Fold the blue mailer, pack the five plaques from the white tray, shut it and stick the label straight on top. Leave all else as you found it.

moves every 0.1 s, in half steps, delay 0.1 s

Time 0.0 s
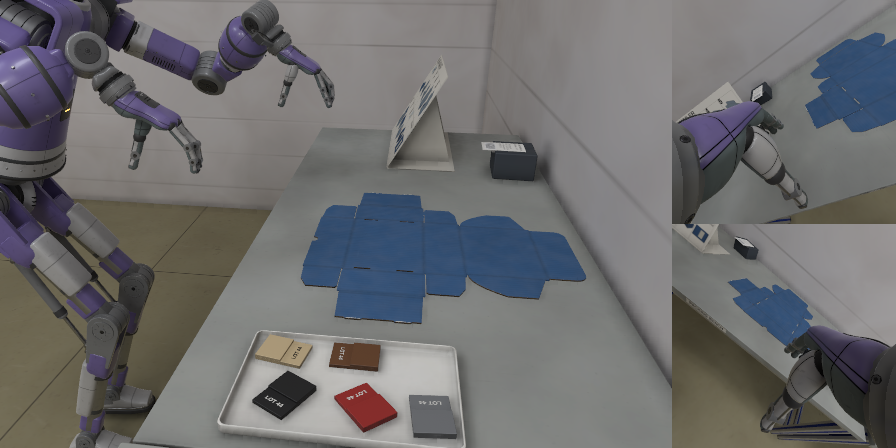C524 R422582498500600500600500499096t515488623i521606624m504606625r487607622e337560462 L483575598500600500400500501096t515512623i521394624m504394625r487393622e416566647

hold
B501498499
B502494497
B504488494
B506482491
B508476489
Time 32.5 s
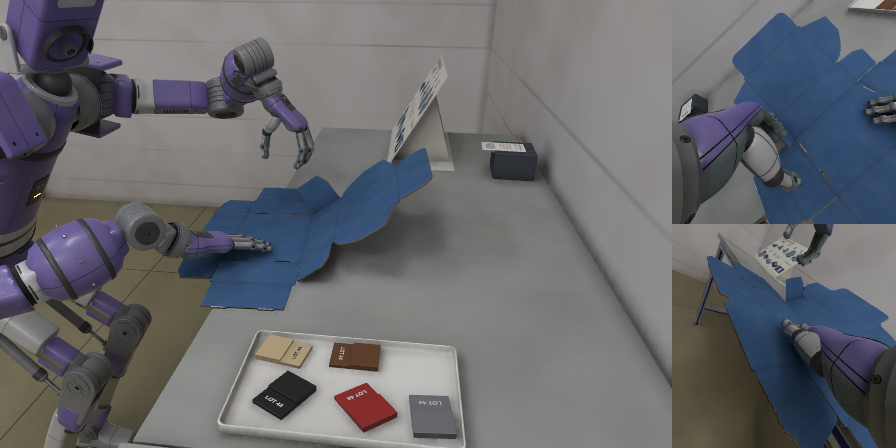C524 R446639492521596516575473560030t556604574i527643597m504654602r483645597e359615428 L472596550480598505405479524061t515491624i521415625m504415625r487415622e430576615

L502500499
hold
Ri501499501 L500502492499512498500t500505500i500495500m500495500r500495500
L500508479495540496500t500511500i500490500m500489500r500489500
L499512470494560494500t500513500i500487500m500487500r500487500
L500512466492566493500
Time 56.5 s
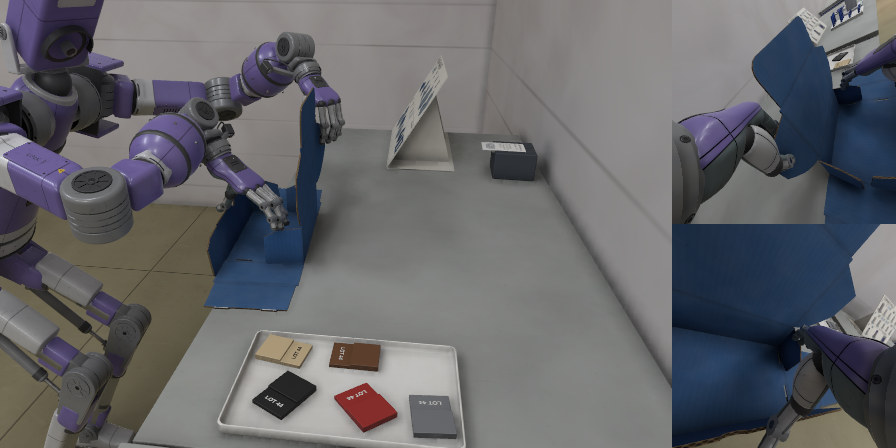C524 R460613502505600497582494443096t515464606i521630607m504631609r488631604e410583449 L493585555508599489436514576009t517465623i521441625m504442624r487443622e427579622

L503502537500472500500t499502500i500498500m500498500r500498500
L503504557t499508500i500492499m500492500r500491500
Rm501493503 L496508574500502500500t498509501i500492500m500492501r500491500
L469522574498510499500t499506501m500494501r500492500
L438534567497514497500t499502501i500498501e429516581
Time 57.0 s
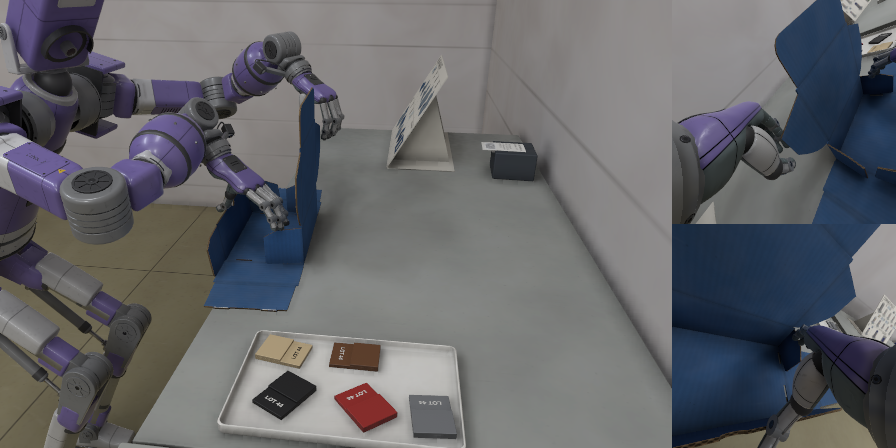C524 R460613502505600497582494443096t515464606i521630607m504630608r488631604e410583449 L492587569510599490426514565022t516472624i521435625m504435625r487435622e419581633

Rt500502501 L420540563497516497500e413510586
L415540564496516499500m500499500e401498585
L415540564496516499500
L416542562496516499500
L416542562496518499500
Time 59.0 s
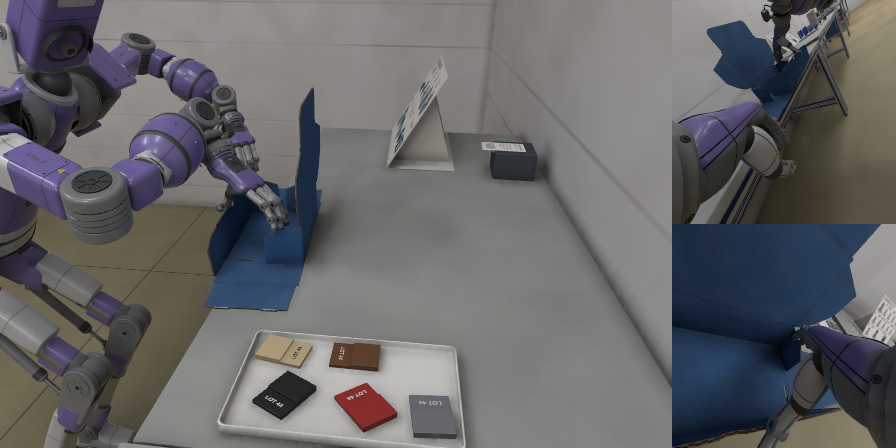C524 R460614502505600497582494443096t515464606i521630607m504631608r488631604e410583449 L439625609511597479453524585027t522471625i521427626m504431626r487431622e361555662

Lt547451470i505438479m500436493r497449495
Rm501493503 Lt524442458i504451476m500429476r496438482
Lt496450461i503469478m501454479r496447474
Lt486470476i501486487
Lt488488491m500492492r499489489
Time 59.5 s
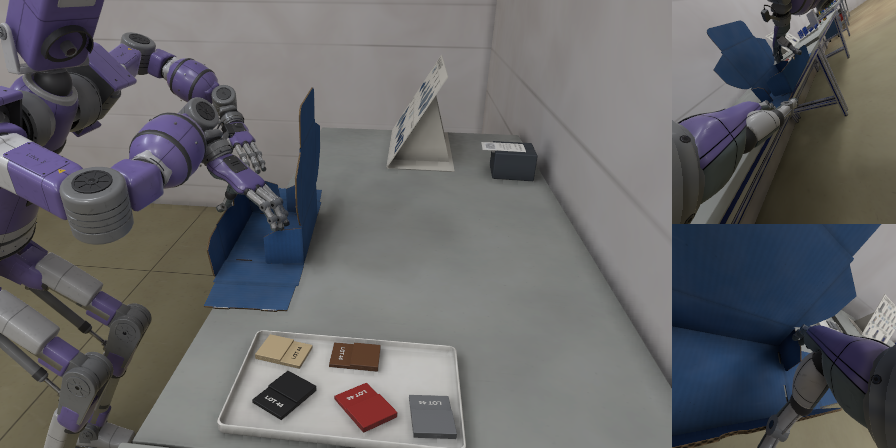C524 R460614502505600497582494443096t515464606i521630607m504630608r488631604e410583449 L439625609511597479453524585027t559398575i527358599m504353609r482357600e361555662

Lt494497498i500497497m500493493
L498520501499500498500t498499500
L491560503495500494500r500499499
L489586503493500496500
Rm501494504 L495586496493498496500
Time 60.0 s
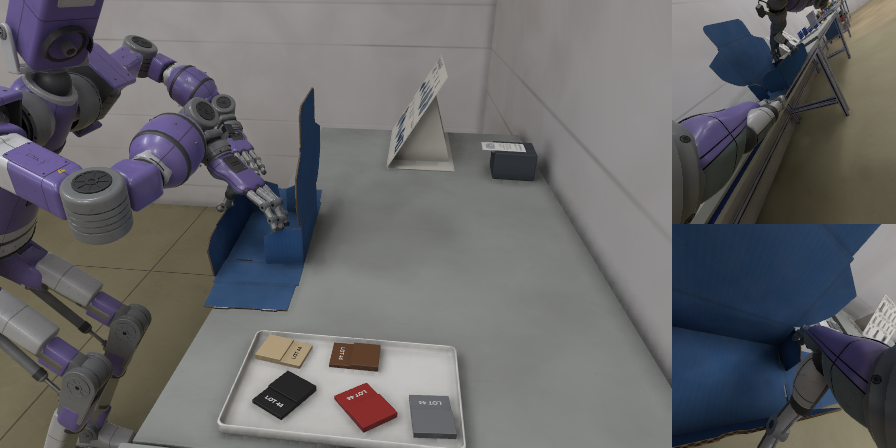C524 R460614502505600497582494443096t515464606i521630607m504630608r488631604e410583449 L437639609514596475453529584030t556396574i527357597m504347602r482355597e363559662

L506568487495496496500
L520544477
L531520468
L539506462500500500500
Rm501493504 L537484467
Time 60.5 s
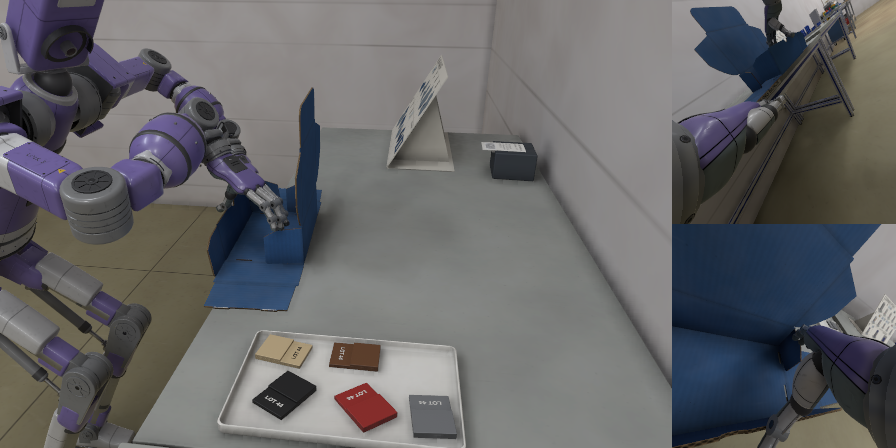C524 R460614502505600497582494443096t515464606i521630607m504631608r488631604e410583449 L443647603515595473452531582030t556396575i527357597m504347602r482355597e371568662

L529454480
L529432488501504498500
L538428491500508500500
Rm499493504 L547428489500514500500
L546430485500522500500
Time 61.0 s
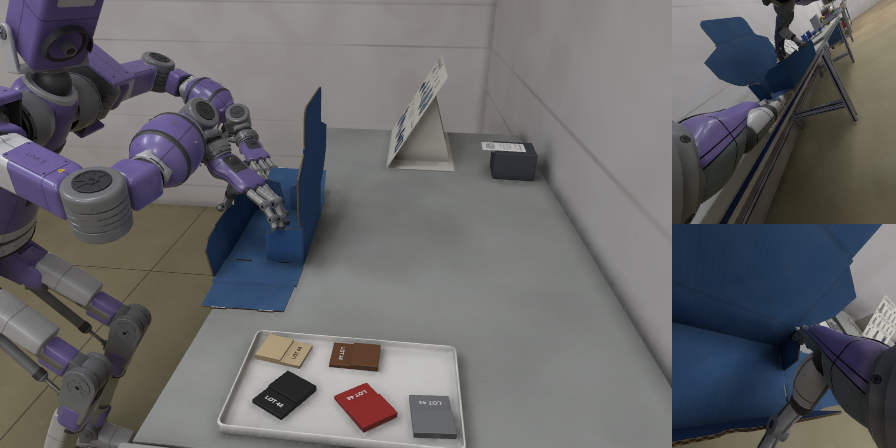C524 R460613502505600497582494444096t515464606i521630607m505632607r488631604e410583449 L454628598513595473460531586029t556396575i527357598m504348603r482355597e375569661

Rt499501501 L544430478498526499500
Rm499491505 L544434467498526499500i500499498
L541438456500526500500m500499499
L537446447500524500500i500498497
L531454439500520500500i500499499m500498498
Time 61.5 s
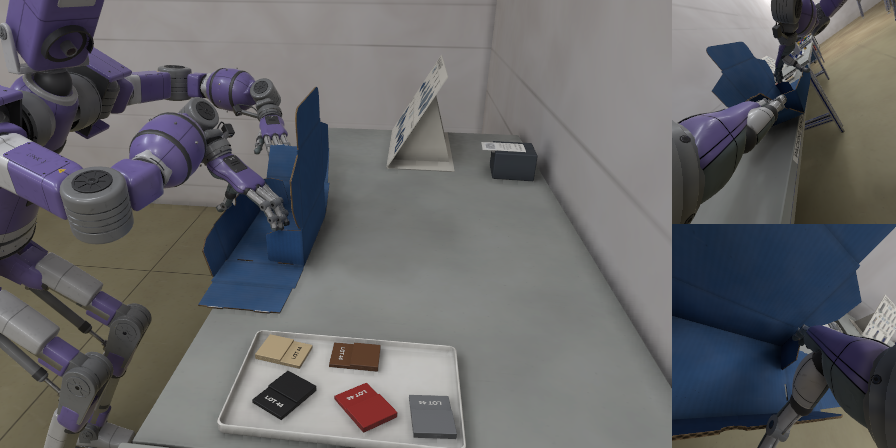C524 R460614502505600497582494444096t515464606i521630607m504630608r488631604e410583449 L464612587507595470482531593029t556396575i527356596m504348603r482355597e392576655

L520466435500516500500e557504470
L511478443500510500500m500498498e543500476
L506488466500506500500
Rt499501500 L503496484m500498498
Rm499494504 Lm500499498
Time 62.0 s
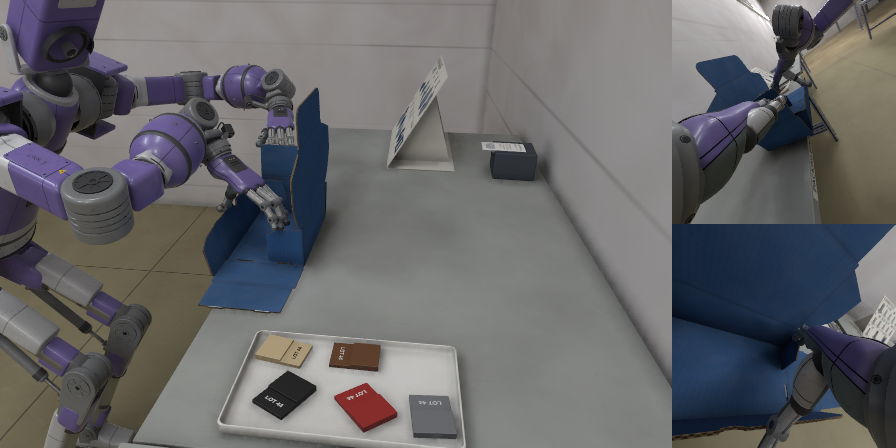C524 R460614502505600497582494444096t515464606i521630607m504630608r488631604e410583449 L467607577504595470489531594030t556396575i527356596m504346602r482355597e401577650

Lm500500499
hold
Lm500499498
Rt500501501m500495503 Li500500501m501500500
Lt511508504i499505506m500502503r500502502
Lt523533521i499514515m501513512r501521516
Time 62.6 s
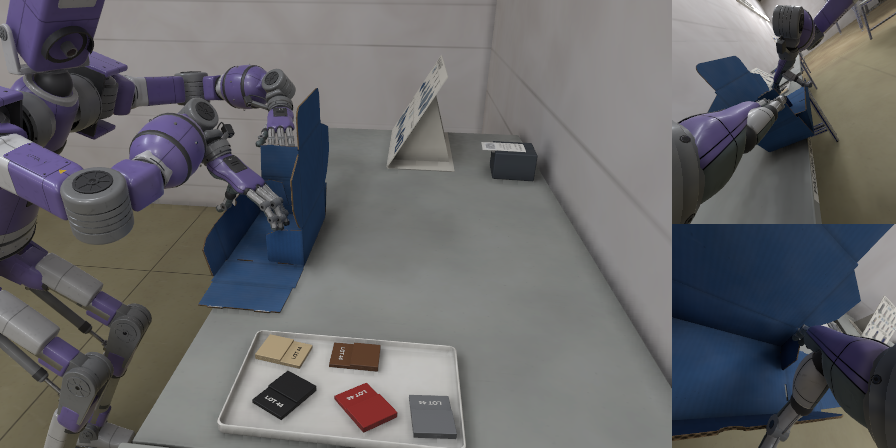C524 R460614502505600497582494444096t515464606i521630607m504630609r488631604e410583449 L467607577504595469489531594030t556396575i527356597m504347602r482355597e401577650

Lt514562538i498529523m502529519r504573519
Rt501501501m499495503 Lt480586545i498530520m502535518r507598485
Lt441586530i498520512m502532511r506577455
Lt450557513i499511505m501519505r504534453
Rm499495503 Lt466530499m500512502
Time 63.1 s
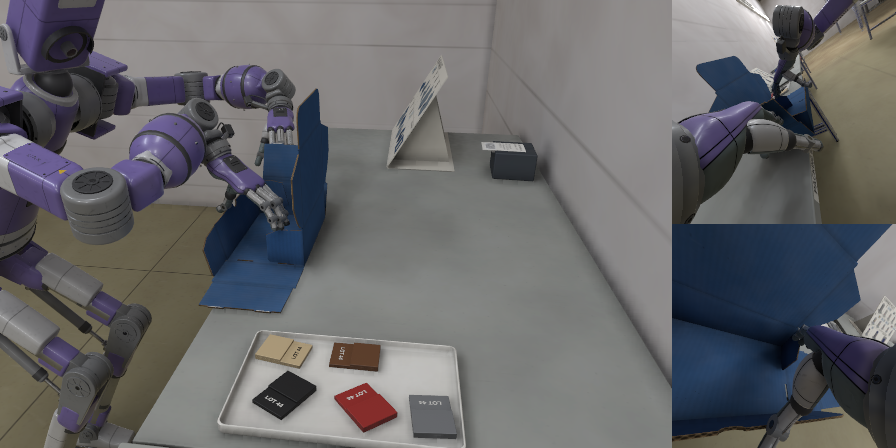C524 R460614502505600497582494444096t515464606i521630607m504630608r488631604e410583449 L466607577504595469489531594095t529501626i524392623m506391625r489459575e401577650

Lt488511497m500507501
Lt493505498r500499496
Rm499496503 Lm500501500r500499497
Lm500498500
Lm500496499
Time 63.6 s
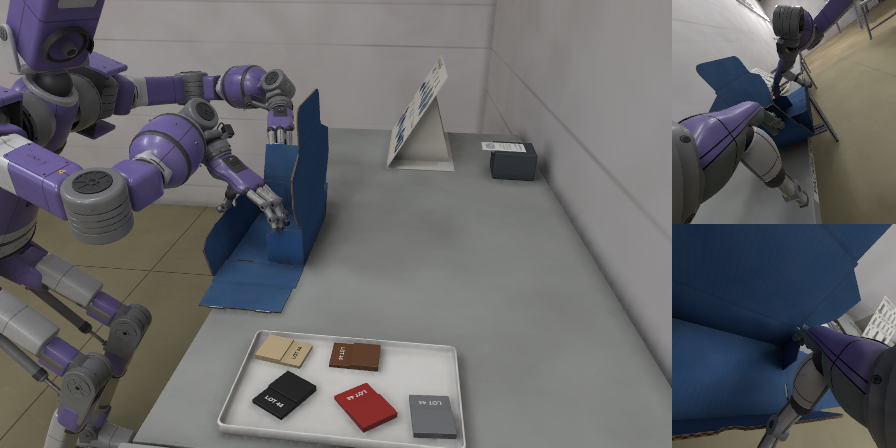C524 R460614502505600497583494444096t515464606i521630607m504630608r488631604e410583449 L467607577504595469489531594096t516512623i524394624m506398626r490460567e401577650

hold
Lm500497499
Rm500495503 Lm500497499
Lm500497500
hold
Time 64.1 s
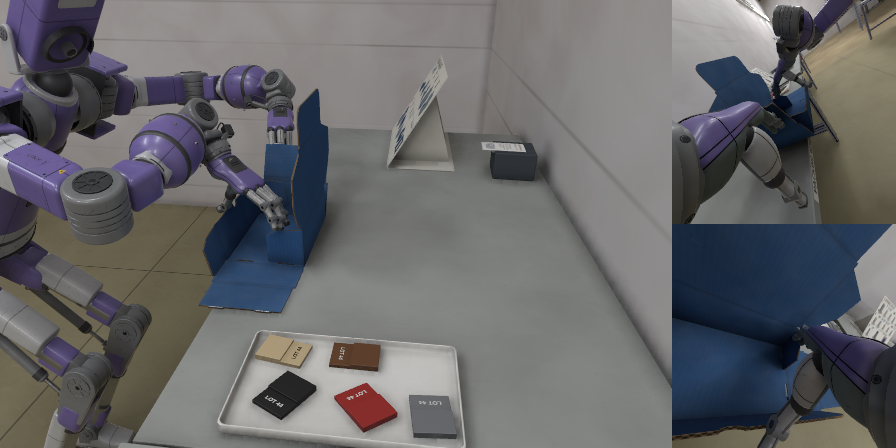C524 R460614502505600497582494444096t515464606i521630607m504630608r488631604e410583449 L466607577504595469489531594096t515513623i524394624m506393625r490460566e401577650

hold
Re499496498 L514490488494498500500t500497501i500503501m500502500
R502512499504500507500 L529480473486498498500t500495502m500503500
Rt501500500 L533478468484498497500t500493502i500501500m500502500
R502512501505502506500t500500499e500498500 L531482468484498499500t500487503i500503501m500504501r500500498
